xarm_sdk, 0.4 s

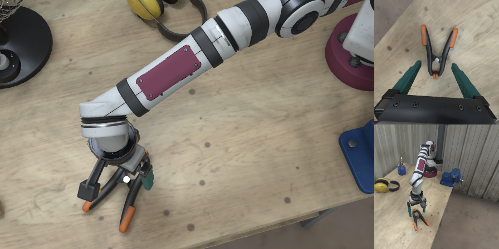R 295 486 50, 0 0 -100, 100 1 0, 80. Camera 91 634 812, 19 -34 -92, -87 -49 1
arm.set_servo_cartesian([294.5, 485.6, 50.5, -179.9, 0.0, 90.5])
arm.set_gripper_position(850)

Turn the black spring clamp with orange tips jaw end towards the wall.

arm.set_servo_cartesian([293.0, 486.0, 17.8, -179.9, 0.0, 91.0])
